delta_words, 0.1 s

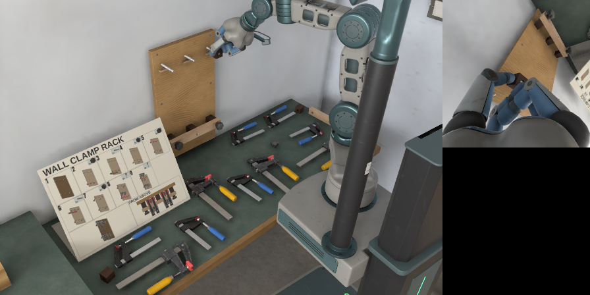R -3 693 1435, -53 75 40, -68 -10 -73, 25, tips 0 -17 158, -23 0 96, 0 27 160, 16 0 124. Base. Camera 1119, 0 61 79, 100 0 0

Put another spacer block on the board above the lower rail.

R left 2 away 4 tipaway 1 tipleft 1 close 14t500502499i500500503m500497499r504500495
